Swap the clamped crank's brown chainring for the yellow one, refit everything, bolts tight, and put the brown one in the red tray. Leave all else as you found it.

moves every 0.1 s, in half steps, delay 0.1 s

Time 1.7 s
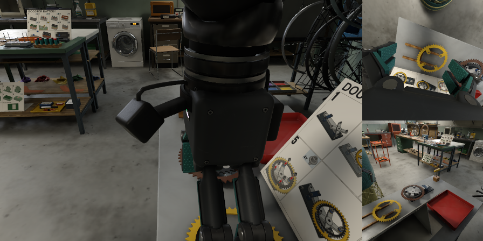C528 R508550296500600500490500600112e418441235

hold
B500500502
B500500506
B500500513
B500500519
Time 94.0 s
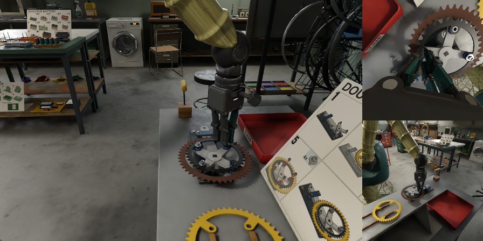C528 R529585386501600499437500423008e446447347

R493500490501416504500
R496500493501444501500
R497500497501474501500
hold
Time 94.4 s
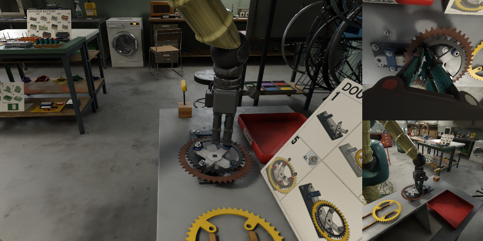C528 R528585384501600500487500401008e452447334

hold
R499500504500536500509
R500500508500572500500
R502500513499598501500e463502592
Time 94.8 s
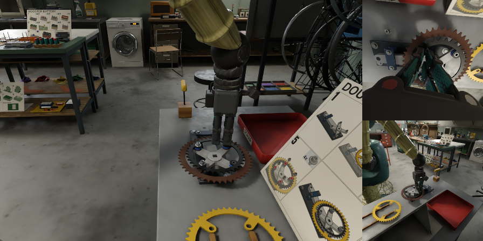C528 R528585384501600500478500402009e451447337

R507500513501612501500e457510606
R513500510500616500500e459516608
R513500507500616500500e461524605
R513500504500616500500e464530602
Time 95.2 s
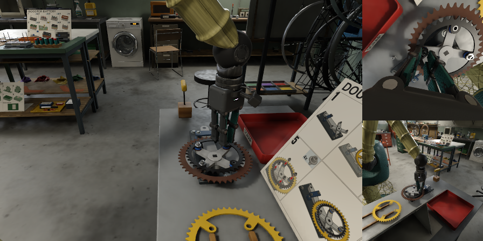C528 R530585387500600500410500457017e440451364

R513500501500616500500e467536599
R516498498499616499500e470540596
R514500494499614499500e474546592
R511500491500614500500e478550588
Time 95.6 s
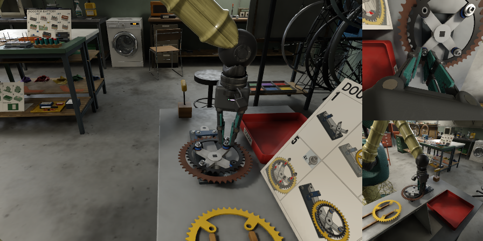C528 R533585387500600500410500543017e434459384

R510500490500616500500e481552582
R507500487500616500500e484554577
R503500486500616500500e485556572
R500500486500616500500e485556567
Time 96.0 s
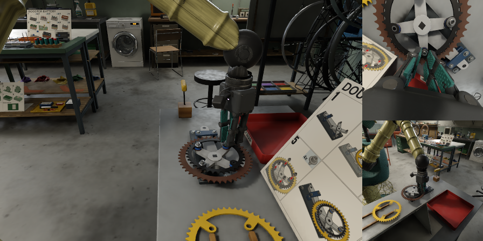C528 R535585385500600500466500594017e431468398

R497500486500616500500e488556561
R494500486500616500500e486556557
R491500486499614501500e488556552
R489502489499612501500e486556548
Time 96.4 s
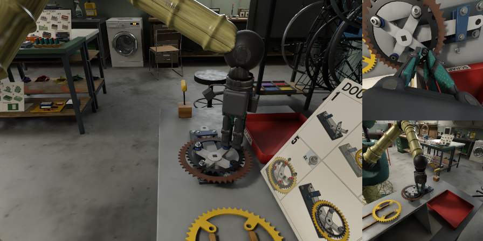C528 R534585381500600500560500580017e427483414

R487500493500612500500e486554545
R487500496500612500500e486552543
R486500497500610500500e486552540
R486502500500608500500e486552537
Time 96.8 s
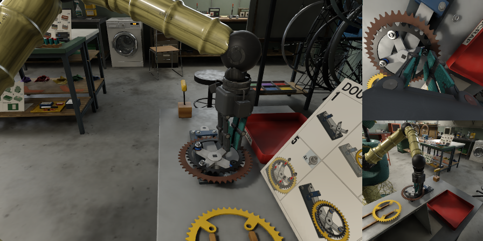C528 R532585380500600500600500507017e424495423

R487500504500606500500e486548531
R487500507500606500500e485546530
R489500509500606500500e489548528
R492500509500598500500e490542524
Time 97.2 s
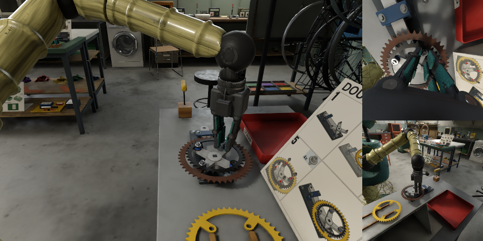C528 R529585381501600500574500433017e421505430

R493500507501580501500e494534517
R494500506501556501500
R499500501500526500500
hold
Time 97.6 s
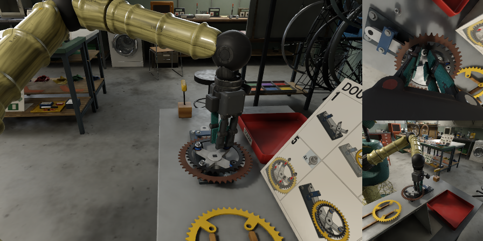C528 R528585382500600500530500405017e420510433

R500500500500500500500
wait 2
R501500496500466500490
R503500491500430500500e506472486
R506498489500410500500e510464482
